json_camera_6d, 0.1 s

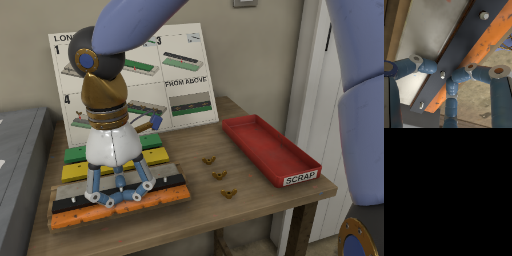R -123 123 502, 3 89 46, 31 43 -85, 18, tips 0 -26 133, 7 11 128, -6 11 129. Base. Camera 381, -2 -89 -46
{"arm": {"position": [-0.123, 0.123, 0.502], "rotation": [0.951, -0.163, 0.263, 0.308, 0.427, -0.850], "gripper": 0.018, "thumb": [0.000, -0.026, 0.133], "index": [0.007, 0.011, 0.128], "middle": [-0.006, 0.011, 0.129]}, "base": [0.000, 0.000, 0.000]}

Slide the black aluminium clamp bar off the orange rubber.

{"arm": {"position": [-0.122, 0.123, 0.502], "rotation": [0.951, -0.164, 0.261, 0.307, 0.423, -0.852], "gripper": 0.003, "thumb": [0.000, -0.006, 0.118], "index": [0.008, -0.006, 0.124], "middle": [-0.006, -0.008, 0.122]}, "base": [0.000, 0.000, 0.000]}
